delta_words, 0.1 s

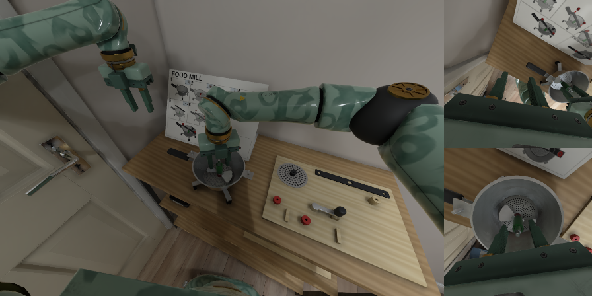R -9 391 298, 0 100 0, 98 0 20, 44. L -247 247 406, 1 100 0, 99 -1 -14, 42. Base. Camera 494, 0 73 69, 100 0 0

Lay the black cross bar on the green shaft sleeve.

R right 8 up 41 ccw 1 close 4 L right 0 B500500500
